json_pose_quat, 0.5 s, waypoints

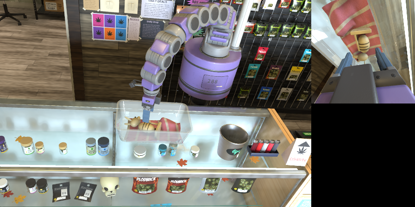R 508 -417 112, 0 0 -100, 95 -32 0, 72. Base. Camera 1421 -545 884, -78 13 -61, 8 99 11
{"arm": {"position": [0.508, -0.417, 0.112], "rotation": [0.001, 0.811, 0.585, 0.000], "gripper": 0.072}, "base": [0.000, 0.000, 0.000]}

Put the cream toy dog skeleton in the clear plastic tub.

{"arm": {"position": [0.485, -0.399, 0.199]}}
